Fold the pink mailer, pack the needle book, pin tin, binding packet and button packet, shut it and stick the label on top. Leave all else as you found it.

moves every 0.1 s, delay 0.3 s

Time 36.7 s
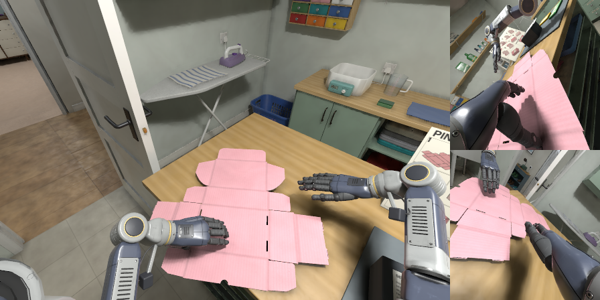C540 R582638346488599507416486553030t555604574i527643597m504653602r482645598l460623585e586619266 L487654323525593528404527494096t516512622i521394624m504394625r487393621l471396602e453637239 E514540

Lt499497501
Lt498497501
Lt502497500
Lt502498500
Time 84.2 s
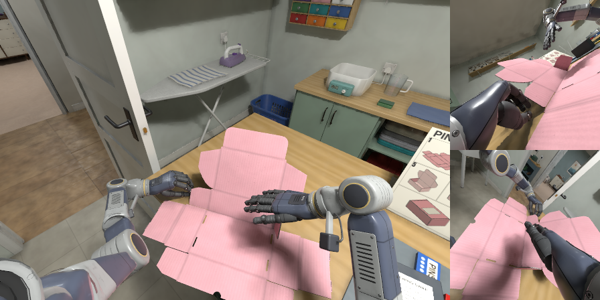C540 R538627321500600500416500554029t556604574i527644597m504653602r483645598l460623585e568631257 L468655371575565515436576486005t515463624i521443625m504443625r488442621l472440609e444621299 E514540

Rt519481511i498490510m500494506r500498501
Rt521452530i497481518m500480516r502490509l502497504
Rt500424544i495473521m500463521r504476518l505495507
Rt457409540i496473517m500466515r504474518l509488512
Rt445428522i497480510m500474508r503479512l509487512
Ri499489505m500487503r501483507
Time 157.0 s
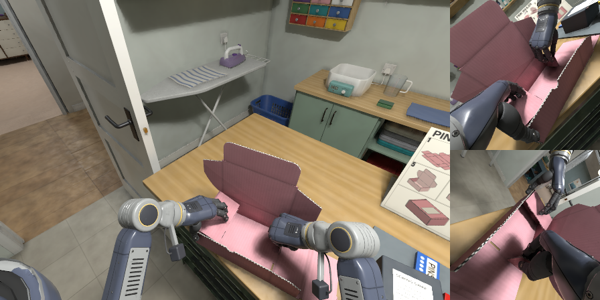C540 R541647322513595527411500545000t515538623i520549625m503550623r487550622l471550610e561638235 L491642331516598512419520445084t515503624i521404625m504403626r488403622l473403606e449638250 E514540

Lt499499500m500499500r498503500
hold
Lr497504501
Lt499499501r497504501
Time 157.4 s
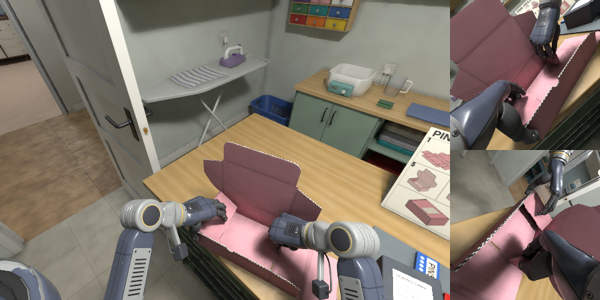C540 R541647322513595526411500545000t515538623i520549625m503550623r487550622l471550610e561638235 L490644331515598512420519443082t515502623i521404625m504405625r489402621l473403606e452638249 E514540

L498502500500501500500t499500501
L497503497500503500500r497505501
L496503493499506501500
L495503490498510501500t500499500
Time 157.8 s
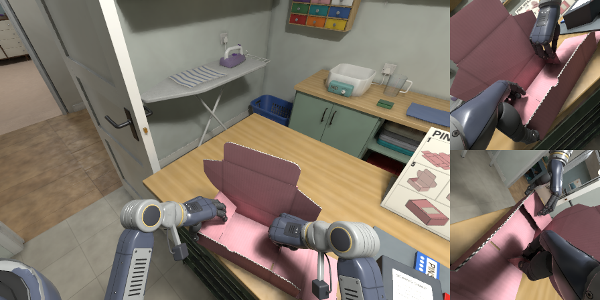C540 R541647322513595526411500545000t515538623i520549625m503550623r487550622l471550610e561638235 L491644331515598512419519444083t514502624i521404625m504404626r488402621l473403606e452638249 E514540

L494503492499513501500t501500500r500507501e475499509
L493503496499514500500
L492503499499514500500r501506501
L492502501499514500500r501505501l500498499
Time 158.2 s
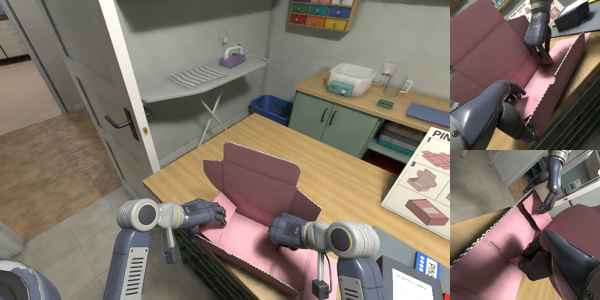C540 R541647322513596526411500545000t515538623i520549625m503550623r487550622l471550610e561638235 L489645328516598509413518454083t514502625i521404625m504404626r486402621l473403606e448638250 E514540

L494501504499514501500t500498500i500501500r501502500l500501501
L497501506499514501500t500493501i500504501m500502500r501501500l500503502
L499501508499514501500t500493501
L501501509500514501500t500494501r500502500l500504502
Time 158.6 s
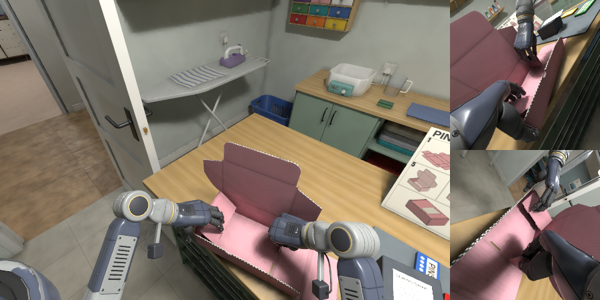C540 R541647322513596526411500545000t515538623i520549625m503550623r487550622l471550610e561638235 L486646328517598505405518474083t515502625i521404625m504404626r486403622l473402606e432635259 E514540

L502501509500515500500t500497500
L502501509499515500500m500501500
L503501510500514501500r500502500
Rt504531484m501495497r501497499 L504501511500513501500t500499500i500501500m500502500l499500500
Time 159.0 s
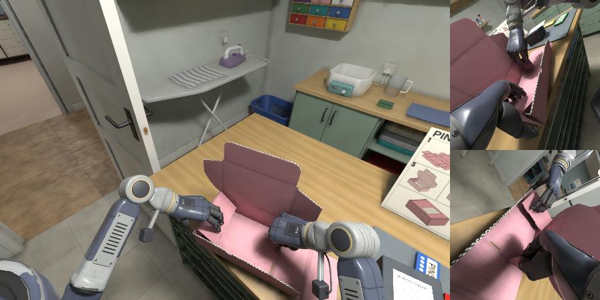C540 R541647322513596526411500545000t515538623i520549625m503550623r487550622l471550610e561638235 L485646331516599501401516495073t515495626i521408626m504405625r488404621l473407608e422629271 E514540

L505501511500514501500
L505501510500514501500i500502500r500502501
L506501510500513502500t500499500m500502500r500502501l500499500
L506501510501513502500l500499500e501483527
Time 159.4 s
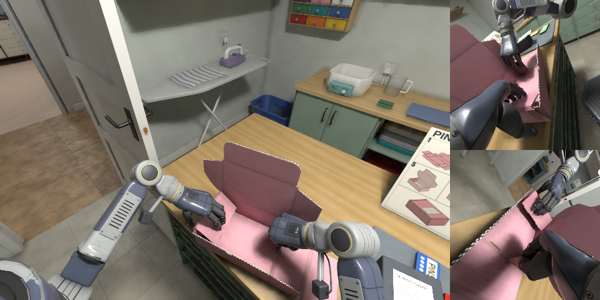C540 R541647322513596526411500545000t515538623i520549625m504550623r488550622l471550610e561638235 L487646336515599496403515520071t515494625i521409626m504406625r488405621l472410609e420623284 E514540

L506502510502513503500m500502500
L505504509502512505500t500499500l500501500
L503506507503508507500i500503500
L499507505504504508500m500501500
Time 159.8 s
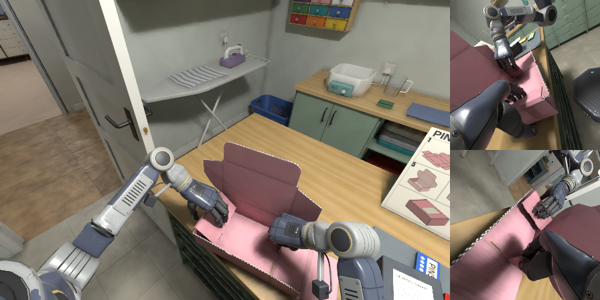C540 R541647322513596526411500545000t515538623i520549625m504550623r488550622l471550610e561638235 L488647340512599495408513538070t515493625i521409626m504407625r488407622l472409609e421615296 E514540

L497506503504501507500t500499500m500502500
L497505501503500504500l499497499
L498503500t500498500l499497499
L499502500
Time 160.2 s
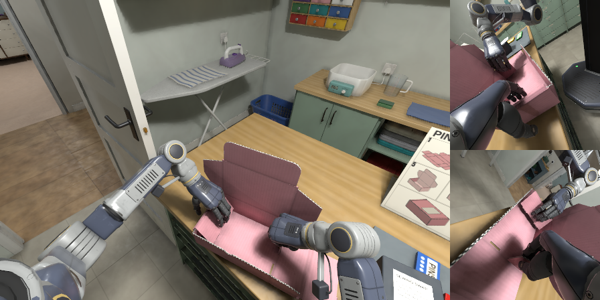C540 R541647322513596526411500545000t515538623i520549625m504550623r488550622l471550610e561638235 L488649343501600498412502548069t515492625i521409626m504408625r488407622l473414610e422612301 E514540

hold
hold
hold
hold
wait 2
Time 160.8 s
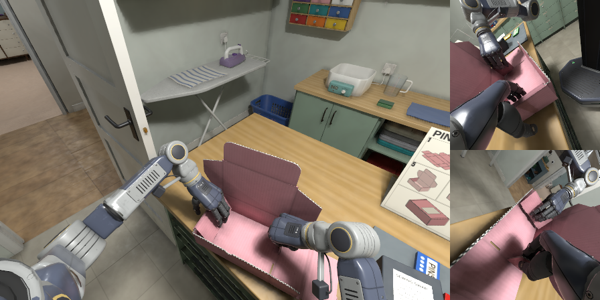C540 R541647322513596526411500545000t515538623i521549625m505551623r488551622l471550610e561638235 L488650344500600500412500548067t515490625i521408626m504408625r488407622l473414610e422612301 E514540

Rt504530485i499481490m501496498
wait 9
Ri498481491m500495498l502497499
hold
hold
Ri497482491
hold
hold
Rt504530485i497484492l502497498
hold
hold
Ri498481491
hold
hold
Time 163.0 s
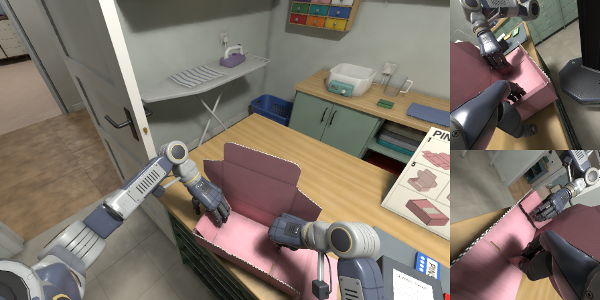C540 R541647322513595526411500545000t515538623i521550625m504551624r488551622l472550609e561638235 L488650344500600500412500548067t515490625i521408626m504408625r488407622l473413610e422612301 E514540

hold
hold
Ri498480490
hold
hold
Rt505530486i497482491
hold
hold
Ri497483492
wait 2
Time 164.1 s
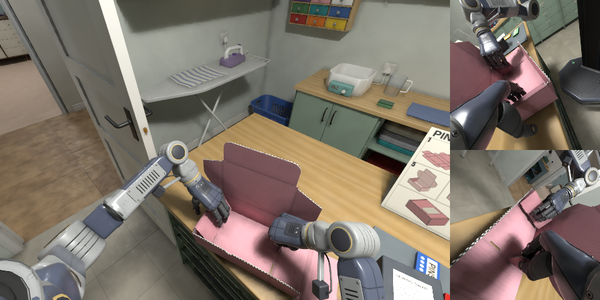C540 R541647322513596526411500545000t515538623i522549625m504550623r488551622l472550609e561638235 L487650344500600500412500548067t515490625i521408626m504408625r488407622l473413610e422612301 E514540

Ri497481491
hold
hold
Ri497483491
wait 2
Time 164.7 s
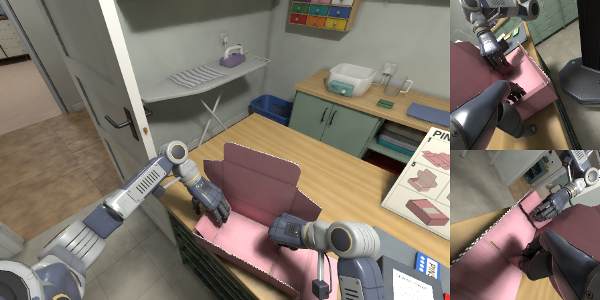C540 R541647322513596526411500545000t515538623i523550625m504551624r488551622l472550609e561638235 L487650344500600500412500548067t515490625i521408626m504408625r488407622l473412610e422612301 E514540

Ri498481491l503497499
hold
Rt505529486i498480490
hold
hold
